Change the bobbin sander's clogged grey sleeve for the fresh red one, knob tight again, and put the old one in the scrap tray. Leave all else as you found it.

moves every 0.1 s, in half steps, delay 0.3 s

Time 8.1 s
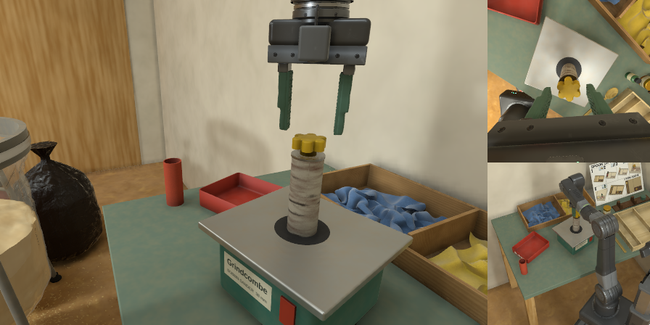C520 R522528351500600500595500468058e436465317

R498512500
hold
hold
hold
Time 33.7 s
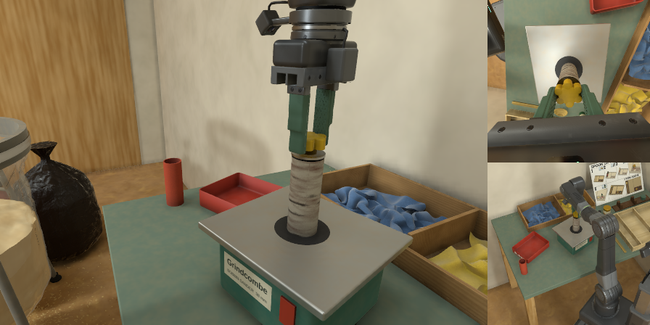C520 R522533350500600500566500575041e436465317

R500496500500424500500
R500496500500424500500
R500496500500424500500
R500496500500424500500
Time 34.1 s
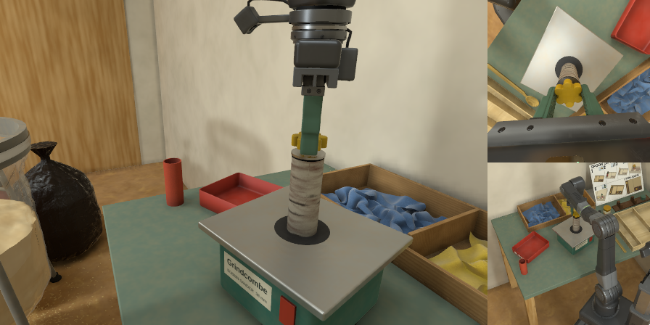C520 R522533350500600500513500599041e436465317

R500496500500428500500
R500496500500442500500
R500494500500458500500
R500494500500478500500
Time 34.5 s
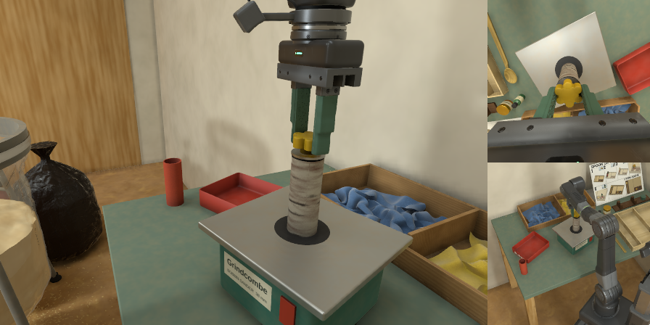C520 R522532350500600500456500590041e436465317

hold
hold
R500494500500484500500
R498494498500466500500
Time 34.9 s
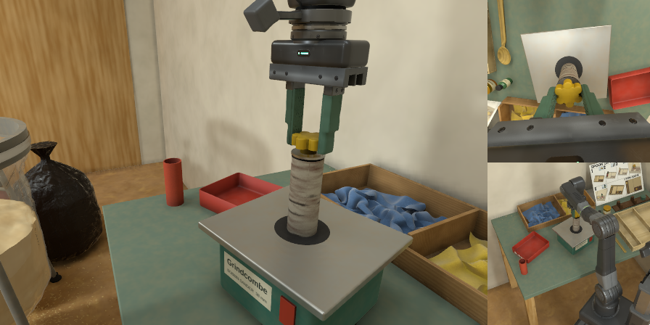C520 R522532350500600500434500575041e436465317

R500496500500448500500
R500496500500434500500
R500496500500426500500
R500496500500424500500
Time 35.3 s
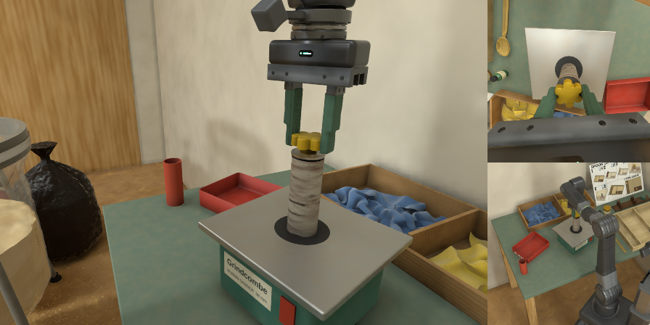C520 R522532350500600500422500562041e436465317

R500494500500424500500
R500494500500424500500
R500494500500424500500
R500496500500426500500
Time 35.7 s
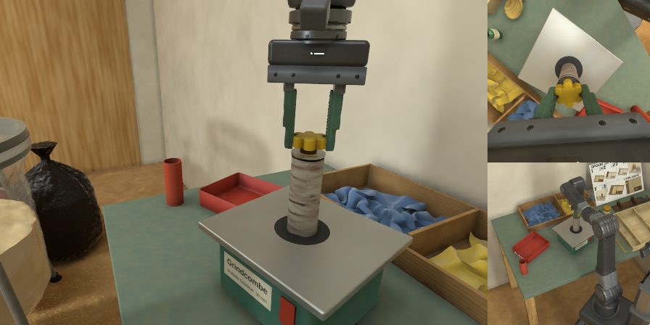C520 R522532350500600500401500510041e436465317

R500494500500426500500
R500494500500424500500
R500496498500424500500
R500496498500424500500
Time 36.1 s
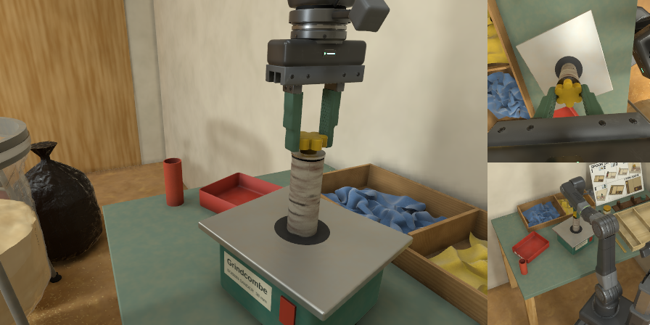C520 R522532350500600500411500454041e436465317

R500496498500424500500
R500496498500424500500
R500496498500424500500
R500496498500428500500
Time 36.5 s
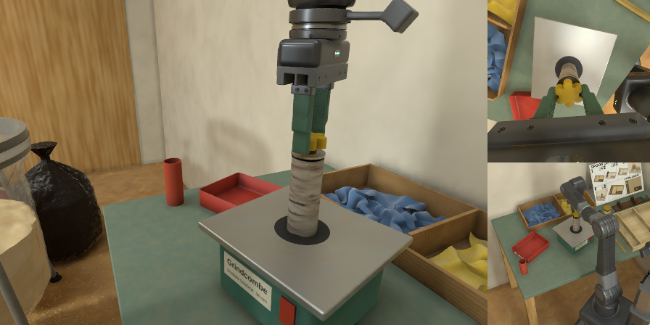C520 R522532350500600500452500413041e436465317

R500496498500442500500
R500494498500458500500
R500494498500478500500
hold
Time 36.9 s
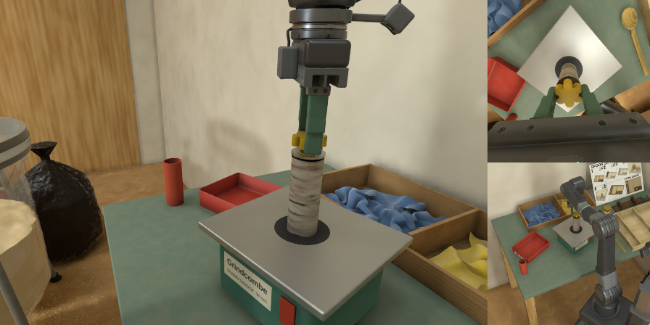C520 R522532350500600500505500400041e436465317

hold
R500498498500502500518
R500500498
hold
hold
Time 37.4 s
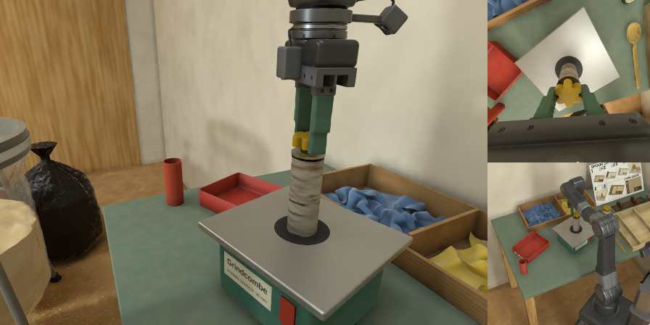C520 R522532350500600500519500402041e436465317

R498500500
hold
hold
hold
R498498500500514500500
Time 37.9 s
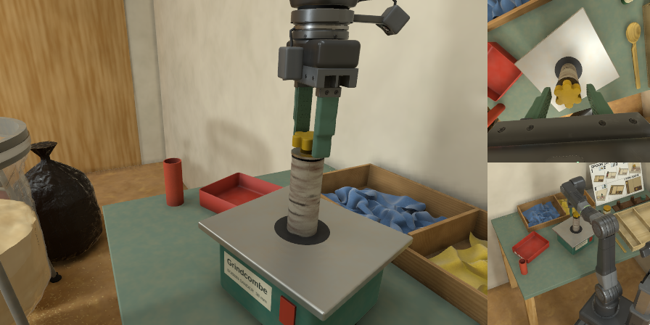C520 R522532350500600500519500402059e436465317

R498498500500534500500
R498498500500564500500
R498498500500588500500
R498498500498596500500
R498500498498598500500
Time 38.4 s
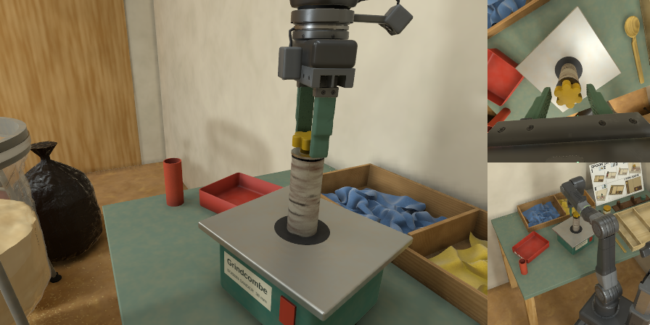C520 R522532350500600500506500400059e436465317

R498500500500598500500
R498498500500598498500
R496498500500600498500
R496500500500600500500
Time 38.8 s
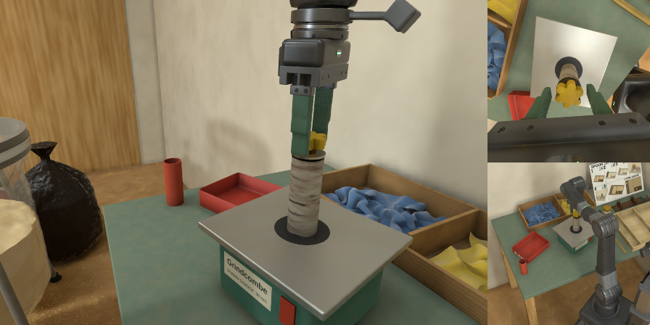C520 R522532350499600500440499420059e436465317

R498500500500598500500
R500500500500598500500
R498498500500598500500
R498498500500598500500
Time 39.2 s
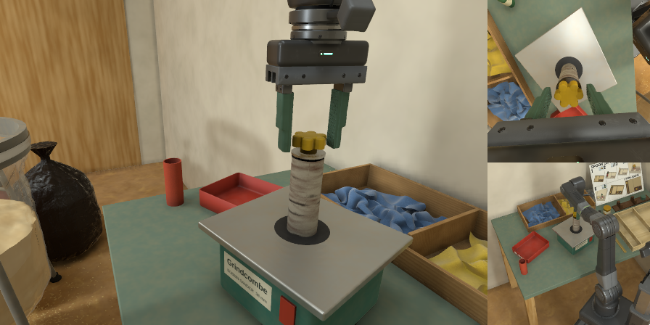C520 R522533350500600500401500484059e436465317

R498498500500600500500
R498498500500600500500
R498498500500598500500
R498498500500598500500
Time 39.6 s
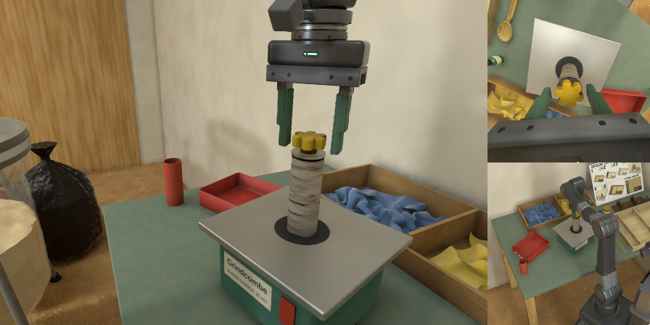C520 R522533350500600500417500556059e436465317

R496498500500598500500
R496500500500598500500
R498500500500598500500
R498498500500600498500
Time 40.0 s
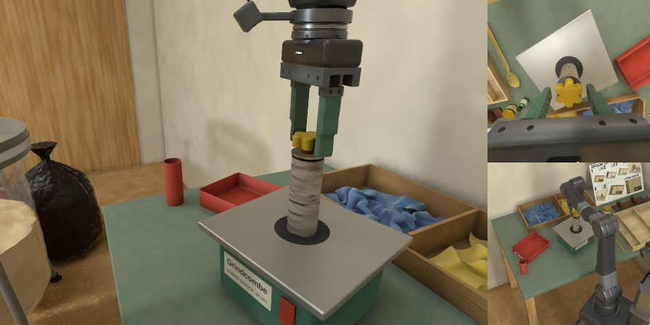C520 R522532350500600500480500598059e436465317

R498498500500600498500
R498498500500598500500
R498500500502598500500
R498500500500598500500
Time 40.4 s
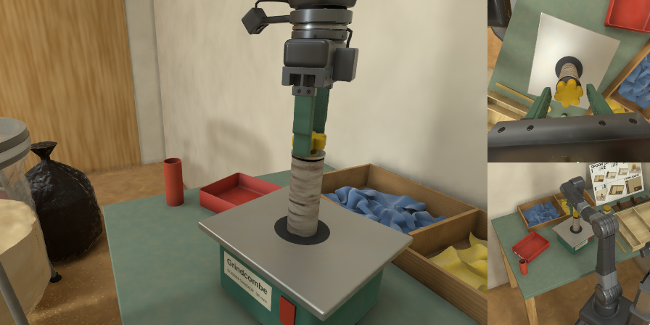C520 R522532350500600500553500585059e436465317

R498498500500598500500
R498498500500594500500
R496498500500572500500
R498498500500546498500
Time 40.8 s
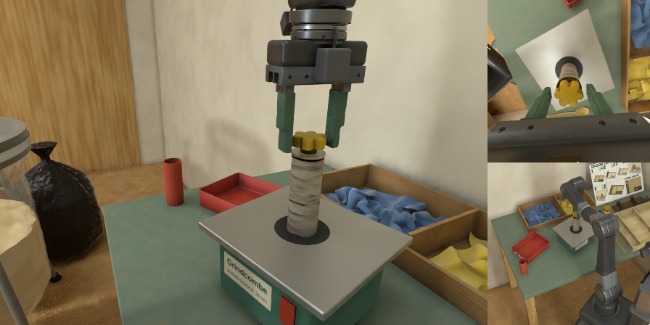C520 R522532350500600500597500525059e436465317

R498498500500522498500
R498498500500506500500
hold
R498500500500500500500
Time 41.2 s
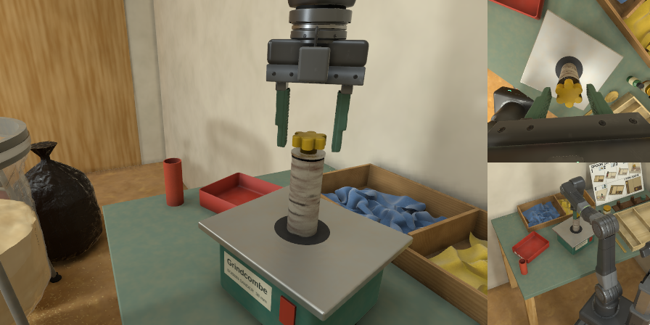C520 R522532350500600500595500470059e436465317

R498500500500500500460
R498498500500500500460
R498498500500500500460
R498498498500500500460
R498500500500500500460
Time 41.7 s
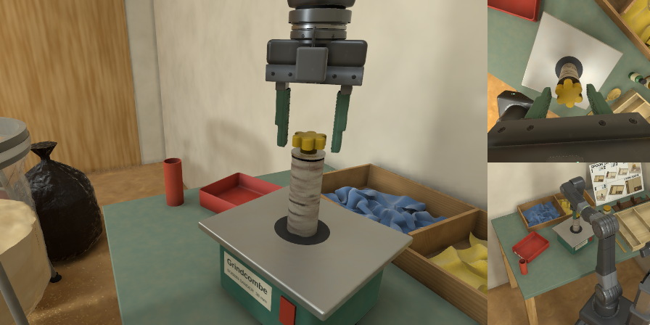C520 R522532350500600500595500467059e436465317

hold
hold
hold
hold
hold
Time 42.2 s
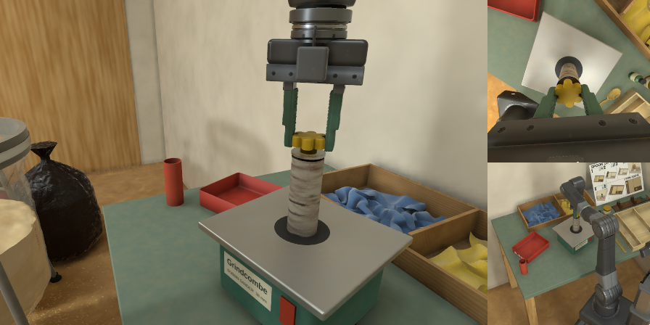C520 R522532350500600500594500467041e436465317

R498498500500484500500
R498496500500466500500
R498496500500448500500
R498496500500436500500
R498498500500430500500
R498498500500428500500
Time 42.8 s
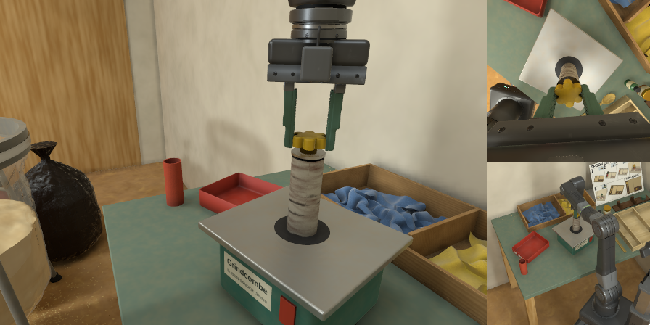C520 R522532350500600500599500485041e436465317

R498498500500428500500
R498498500500430500500
R498498500500430500500
R498498500500428500500
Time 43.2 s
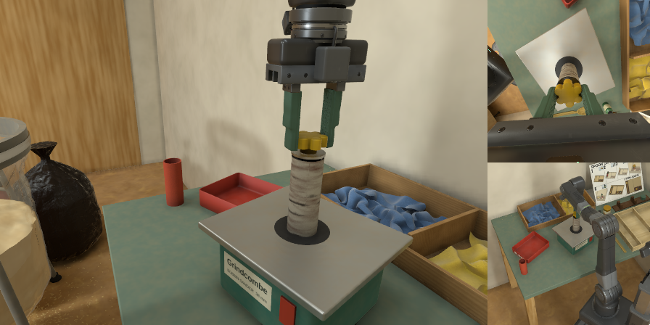C520 R522532350500600500593500538041e436465317

R498498500500428500500
R498498498500428500500
R498496498500428500500
R498496500500430500500
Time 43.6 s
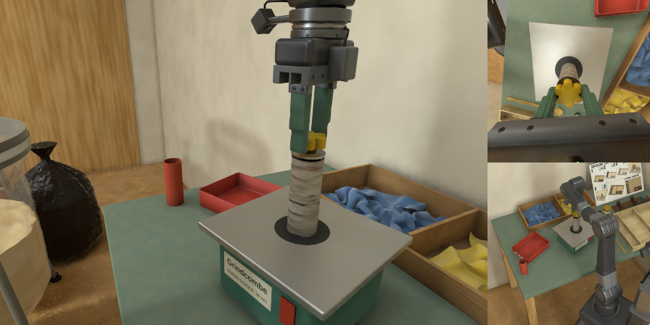C520 R522532350500600500559500581041e436465317

R498496500500430500500
R498496500500428500500
R498496500500428500500
R498498500500428500500
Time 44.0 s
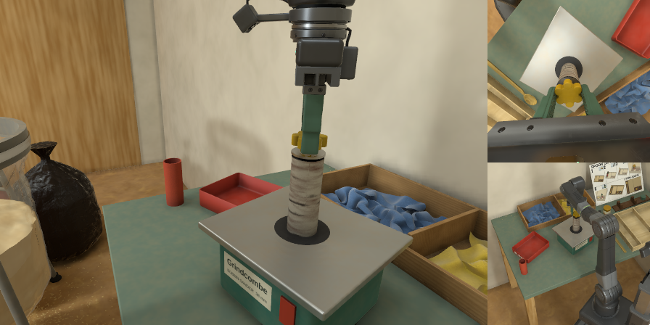C520 R522532350500600500509500600041e436465317

R498498500500428500500
R498498500500430500500
R498498500500430500500
R498498500500428500500
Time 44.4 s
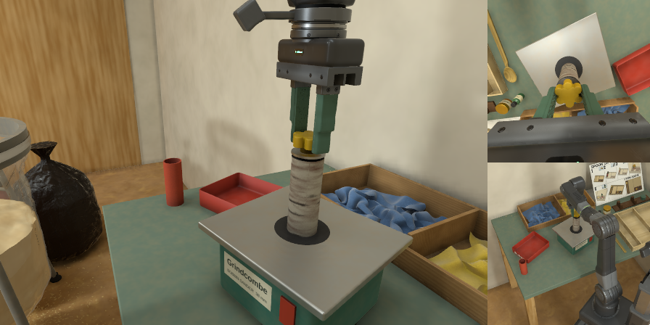C520 R522532350500600500454500589041e436465317

R498498500500428500500
R498498500500432500500
R498498500500444500500
R498496500500460500500
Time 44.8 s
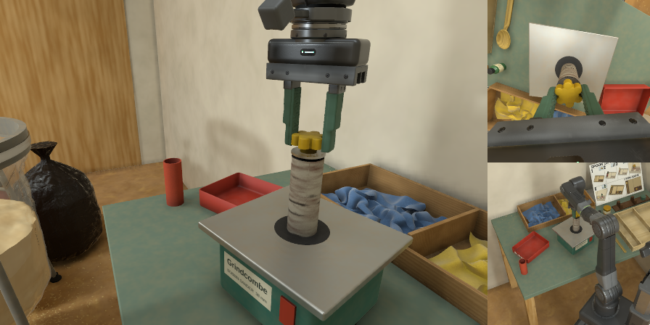C520 R522532350500600500415500552041e436465317

R496496500500478500500
hold
hold
R498496500500484500500
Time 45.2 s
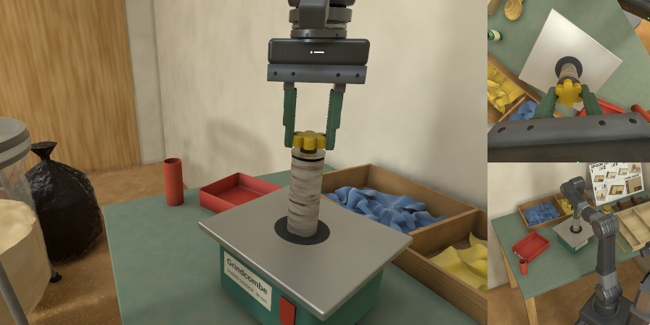C520 R522532350500600500401500517041e436465317

R498496500500466500500
R498496500500450500500
R498496500500436500500
R498494500500430500500
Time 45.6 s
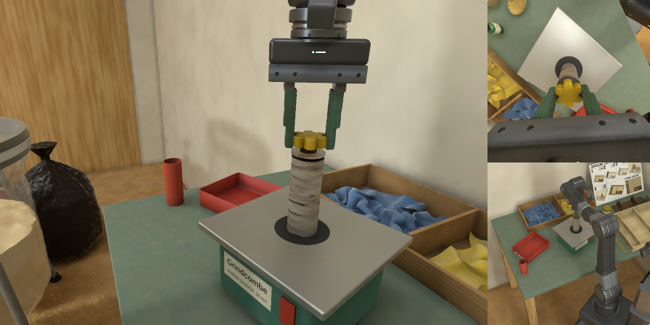C520 R522532350500600500400500507041e436465317

R498494500500430500500
R498494500500430500500
R498494500500430500500
R498494500500430500500
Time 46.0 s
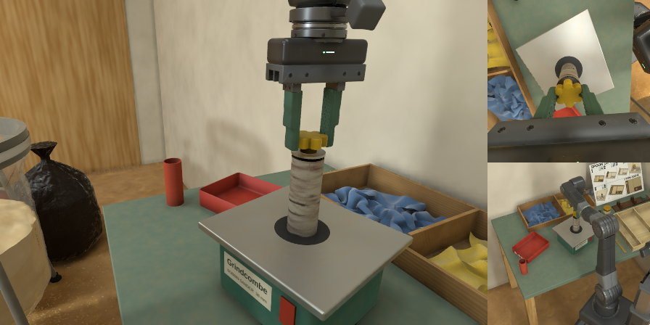C520 R522532350500600500409500459041e436465317

R498494500500430500500
R498494500500428500500
R498494500500428500500
R498496500500430500500
